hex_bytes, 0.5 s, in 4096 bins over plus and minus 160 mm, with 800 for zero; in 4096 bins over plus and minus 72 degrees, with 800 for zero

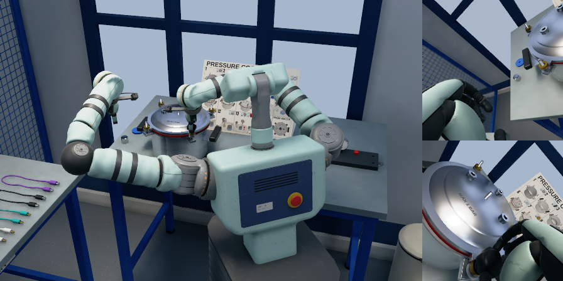R -81 891 1550, -1 100 -1, 9 1 100, 19, tips 12 17 91, 14 61 92, 5 36 55. L -341 808 1465, 0 100 0, 32 0 -95, 18, tips 14 -18 91, 14 -60 92, 5 -37 63. Base. Camera 1924, -1 52 85, 100 1 0

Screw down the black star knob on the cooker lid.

7FC80A8047FE7FF826B117F87CC8017F28328038008008188087F8801800800800C85800800800800800800800800800800800800
